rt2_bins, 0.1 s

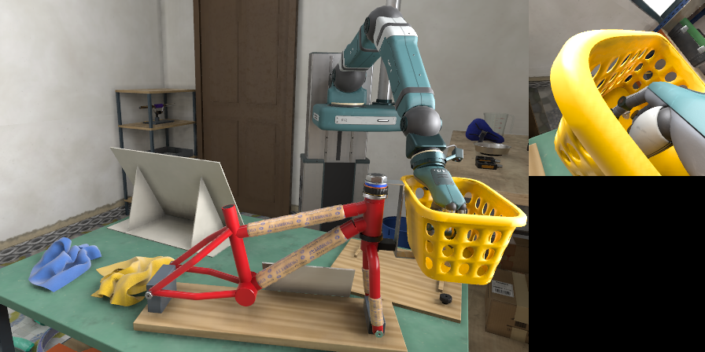R 767 37 935, 0 0 -100, 100 3 0, 5, tips 0 32 124, 30 59 125, 7 45 70. Base. Camera 1439 -322 1234, -97 2 -26, 2 100 2

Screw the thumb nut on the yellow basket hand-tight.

0 128 128 128 128 128 128 255 130 131 127 126 125 127 128 128 128 128 128 128
